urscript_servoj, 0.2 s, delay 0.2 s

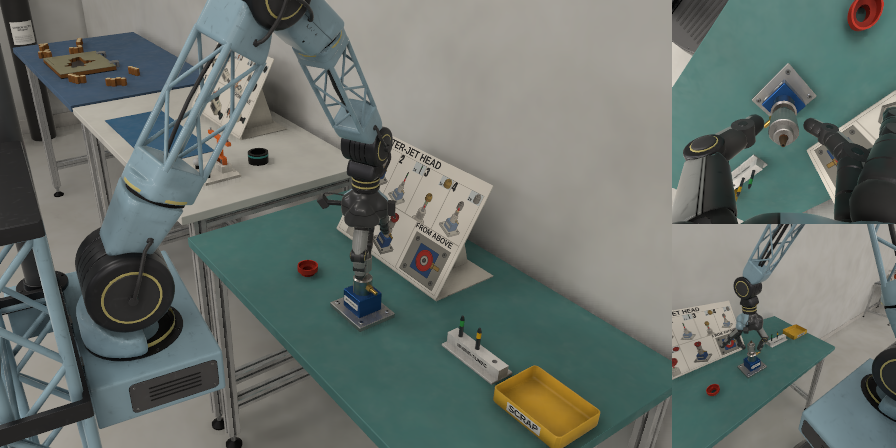R joints 2 27 21 120 -16 35 -20, 585 153 942, 0 0 -100, 64 77 0, 54, tips 0 -39 176, 30 125 157, 0 38 178, -30 125 157. Torso joints 504. Camera -50 -953 1734, 40 78 -48, 89 -46 0
servoj([0.0275, 0.4707, 0.3696, 2.1022, -0.2816, 0.6183, -0.3447])
rq_move(165)
set_thumb([0.000, -0.039, 0.176])
set_index([0.030, 0.125, 0.157])
set_middle([0.000, 0.038, 0.178])
set_ring([-0.030, 0.125, 0.157])
set_torso([0.504])

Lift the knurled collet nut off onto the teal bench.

servoj([-0.1489, 0.4480, 0.1579, 2.1017, -0.1116, 0.5997, 0.3291])
rq_move(163)
set_thumb([0.000, -0.041, 0.176])
set_middle([0.000, 0.038, 0.179])
